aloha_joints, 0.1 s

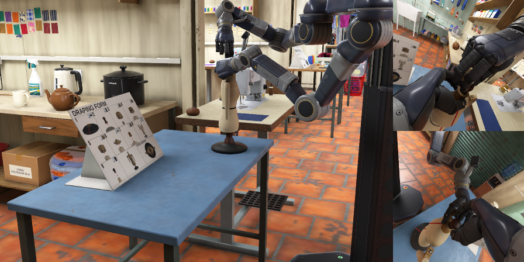R joints 78 84 -64 86 118 -103 -64, 397 -351 389, 0 0 -100, 15 99 0, 31, tips 15 23 124, 24 70 125, 6 70 126, -10 40 65, -21 39 59. L joints -53 40 3 78 23 -51 51, 399 -347 344, -30 -86 -42, -94 33 0, 27, tips 14 -24 124, 24 -64 125, 6 -66 125, -10 -43 56, -22 -42 51. Torso joints 605. Base. Camera 710 1389 520, -10 -97 -24, -99 10 -1
[-0.922, 0.694, 0.058, 1.362, 0.394, -0.895, 0.892, 0.28, 0.014, -0.024, 0.124, 0.024, -0.064, 0.125, 0.006, -0.066, 0.125, -0.010, -0.043, 0.056, -0.022, -0.042, 0.051, 1.356, 1.465, -1.110, 1.495, 2.061, -1.795, -1.123, 0.33, 0.015, 0.023, 0.124, 0.024, 0.070, 0.125, 0.006, 0.070, 0.126, -0.010, 0.040, 0.065, -0.021, 0.039, 0.059, 0.605, 0.000, 0.000, 0.000]

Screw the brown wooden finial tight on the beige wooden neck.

[-0.923, 0.690, 0.058, 1.360, 0.395, -0.890, 0.890, 0.12, 0.015, -0.046, 0.118, 0.023, -0.055, 0.122, 0.006, -0.053, 0.119, -0.011, -0.043, 0.055, -0.021, -0.042, 0.051, 1.301, 1.548, -1.213, 1.405, 2.157, -1.854, -1.369, 0.25, 0.015, 0.027, 0.124, 0.024, 0.065, 0.125, 0.006, 0.064, 0.126, -0.010, 0.040, 0.066, -0.021, 0.039, 0.059, 0.608, 0.000, 0.000, 0.000]
